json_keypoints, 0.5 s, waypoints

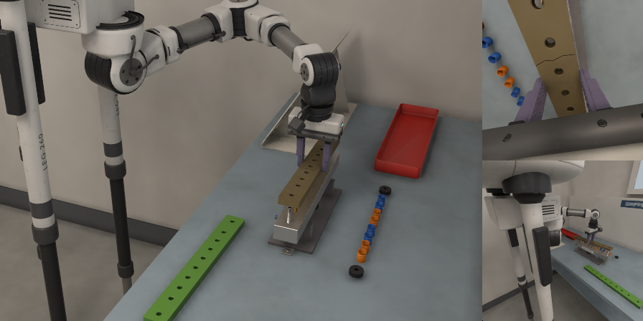R 678 77 142, 0 6 -100, -100 2 0, 45. Base. Camera 925 -1124 797, -29 83 -47, 94 34 3
{"arm": {"points": [677.1, 69.6, 261.6, 709.9, 76.5, 141.9, 645.2, 78.1, 141.8]}, "base": [0.0, 0.0, 0.000]}

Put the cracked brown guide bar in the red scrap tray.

{"arm": {"points": [677.1, 62.5, 274.1, 705.2, 75.4, 154.9, 650.4, 76.9, 154.8]}}
